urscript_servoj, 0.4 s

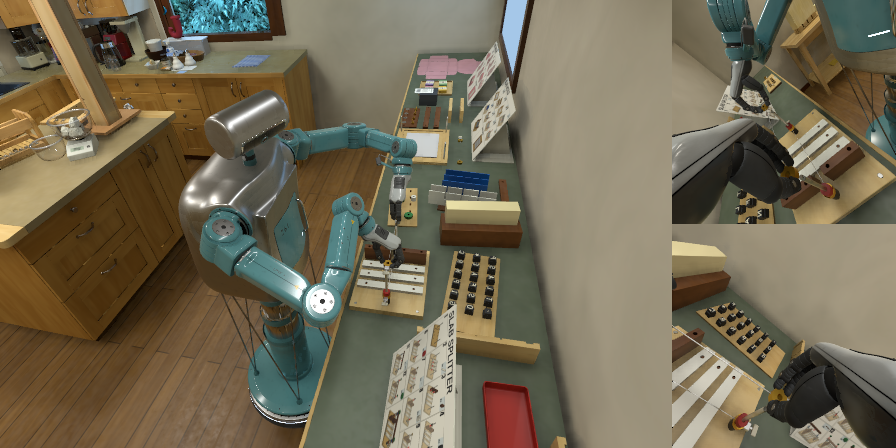R joints 69 19 -67 119 34 -114 83, 446 -53 1066, 1 1 -100, 99 -14 1, 16, tips 16 31 124, 22 61 125, 4 63 125. L joints 74 51 -64 103 103 -74 -42, 444 173 1067, 1 0 -100, -3 100 0, 16, tips 15 -30 125, 21 -60 125, 4 -62 125. Torso joints 372. Base. Camera 559 -869 1893, -24 74 -63, 97 23 -9
servoj([1.2116, 0.3332, -1.1624, 2.0801, 0.5910, -1.9900, 1.4522]) # right
rq_move(213) # right
set_thumb([0.016, 0.031, 0.124]) # right
set_index([0.022, 0.061, 0.125]) # right
set_middle([0.004, 0.063, 0.125]) # right
servoj([1.2959, 0.8961, -1.1236, 1.7952, 1.8049, -1.2831, -0.7296]) # left
rq_move(211) # left
set_thumb([0.015, -0.030, 0.125]) # left
set_index([0.021, -0.060, 0.125]) # left
set_middle([0.004, -0.062, 0.125]) # left
set_torso([0.372])
set_base([0.000, 0.000, 0.0000])

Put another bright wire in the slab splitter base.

servoj([1.2304, 0.3760, -1.2496, 2.1137, 0.5812, -1.9400, 1.5292]) # right
rq_move(252) # right
set_thumb([0.016, 0.049, 0.118]) # right
set_index([0.021, 0.050, 0.122]) # right
set_middle([0.004, 0.055, 0.121]) # right
servoj([1.2590, 0.9127, -1.1326, 1.8376, 1.7654, -1.2281, -0.7415]) # left
rq_move(251) # left
set_thumb([0.015, -0.043, 0.121]) # left
set_index([0.020, -0.054, 0.123]) # left
set_middle([0.004, -0.054, 0.122]) # left
